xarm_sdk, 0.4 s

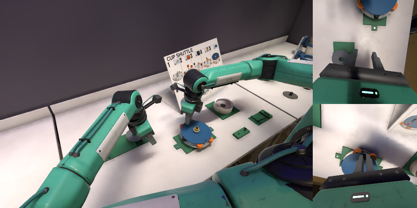R 494 100 922, 0 0 -100, 54 -84 0, 9. L 471 299 947, -3 -35 -94, -100 9 0, 44. Base. Camera 80 485 1471, 68 -36 -64, -47 -88 0
right.set_servo_cartesian([494.0, 99.6, 921.5, -179.9, -0.3, 32.8])
right.set_gripper_position(70)
left.set_servo_cartesian([471.1, 299.4, 947.3, 180.0, -20.3, -95.4])
left.set_gripper_position(341)
base.move(0.0, 0.0, 0.0)

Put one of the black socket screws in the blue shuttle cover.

right.set_servo_cartesian([493.7, 98.8, 921.6, -179.9, -0.2, 7.0])
right.set_gripper_position(50)
left.set_servo_cartesian([471.1, 299.2, 947.3, 180.0, -20.3, -95.4])
base.move(0.0, -0.1, 0.0)
